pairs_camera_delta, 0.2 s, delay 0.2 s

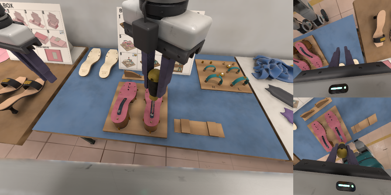R 21 -26 290, 0 58 82, 72 57 -40, 33. L -343 -70 395, 0 57 82, -95 -25 17, 19. Head 3 55. Camera 463, 0 -58 -82

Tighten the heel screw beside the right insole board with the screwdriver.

R: position x=-1 y=+0 z=+0 rotation rx=+0.0 ry=-23.1 rz=-33.0 grip=-32 | L: position x=+0 y=+0 z=+0
